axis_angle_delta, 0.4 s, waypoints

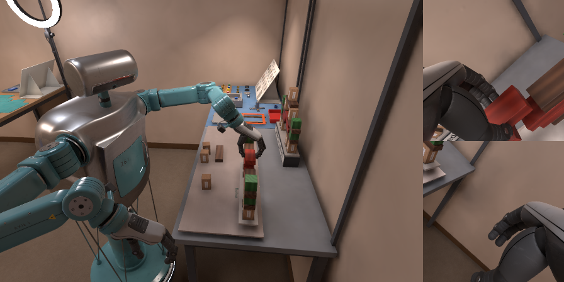R 454 -370 203, 1 0 -100, 98 21 1, 53, tips 15 13 124, 21 81 125, 4 81 125. L 614 112 203, 0 0 -100, -99 -16 0, 35, tips 15 -23 124, 21 -73 125, 4 -73 125. Base. Camera 699 -674 729, -25 82 -51, 96 28 -3

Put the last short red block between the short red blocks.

right position: 0.0 0.0 0.0; thumb: 0.0 0.1 0.0; index: 0.0 -0.1 0.0; middle: 0.0 -0.1 0.0
left position: 0.0 0.2 -1.1; rotation: 0.56 -0.06 -0.82 1.0; gripper: 2.0; thumb: 0.1 -1.4 -0.3; index: 0.0 1.0 -0.2; middle: 0.0 0.5 -0.1
base: 0.0 0.0 0.0
